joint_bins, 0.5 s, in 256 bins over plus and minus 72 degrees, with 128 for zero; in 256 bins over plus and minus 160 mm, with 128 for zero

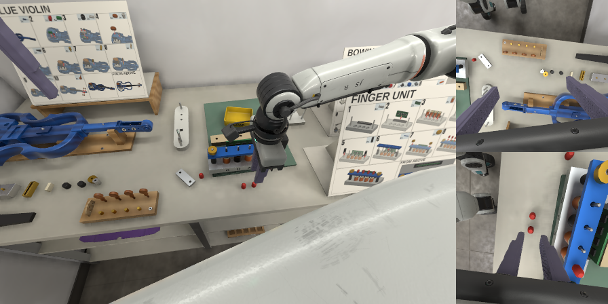R joints 101 53 -112 129 -93 76 0, 343 -200 73, 0 0 -100, 97 -25 0, 30. L joints 112 37 -81 81 -75 114 -131, 483 219 346, 0 0 -100, 0 100 0, 128. Torso joints 401. Base. Head -22 53. Camera 139 -28 511, 56 -22 -80, -37 -93 0

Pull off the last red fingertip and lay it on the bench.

142 133 134 109 147 141 102 60 128 128 128 127 128 128 128 255 127 128 128 128 128 128
